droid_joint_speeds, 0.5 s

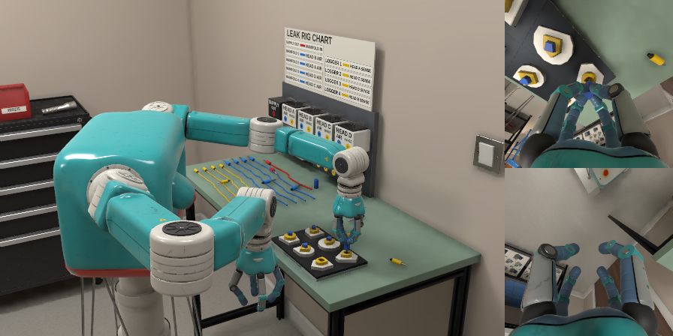R joints 66 81 -66 139 90 -83 62, 311 -290 100, 0 0 -100, 98 18 0, 41, tips 0 -28 123, 28 0 123, 0 27 123, -27 0 123. L joints 87 10 -70 45 -97 88 78, 556 11 75, 0 0 -100, 89 45 0, 7, tips 0 11 123, 9 0 123, 0 -10 123, -11 0 122. Torso joints 456. Base. Camera 291 -1264 752, 1 94 -35, 100 -2 -2

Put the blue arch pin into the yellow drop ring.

[0.00, 0.00, 0.00, 0.00, 0.00, 0.00, 0.00, 0.68, 0.000, 0.000, 0.000, 0.000, 0.000, 0.000, 0.000, 0.000, 0.000, 0.000, 0.000, 0.000, -0.01, -0.02, -0.02, -0.02, -0.01, -0.01, -0.01, 1.00, 0.000, 0.000, 0.000, 0.000, 0.000, 0.000, 0.000, 0.000, 0.000, 0.000, 0.000, 0.000, 0.000, 0.000, 0.000, 0.000]
